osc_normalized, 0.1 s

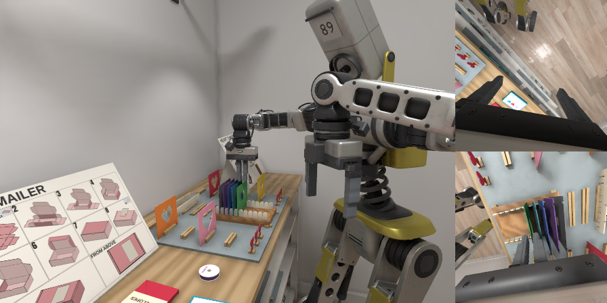R 324 -278 160, 0 0 -100, 81 -59 0, 10. L 320 240 252, 0 0 -100, 0 100 0, 110. Base. Camera 639 680 441, -26 -95 -17, -96 27 -2

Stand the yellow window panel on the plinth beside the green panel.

[-0.022, -0.021, 0.008, 0.000, 0.000, 0.000, 0.57, 0.000, 0.000, 0.000, 0.000, 0.000, 0.000, -1.00, 0.000, 0.000, 0.000]
